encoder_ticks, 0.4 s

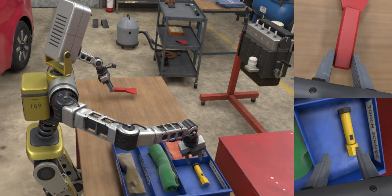R joints 88 50 -96 67 94 -63 -72, 602 -347 144, 31 13 -94, 95 -5 31, 46. L joints 85 95 -113 92 100 -35 -21, 392 533 62, 46 -9 -88, -20 -98 -1, 31. Torso joints 435. Base. Camera -9 -1439 1130, 27 83 -49, 96 -27 7
3044,2613,959,2805,3112,1334,1229,46,3010,3126,767,3096,3188,1648,1805,31,435,0,0,2048

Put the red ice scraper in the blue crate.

3054,2614,956,2823,3107,1320,1248,46,3016,3131,779,3110,3190,1631,1792,25,435,0,0,2048
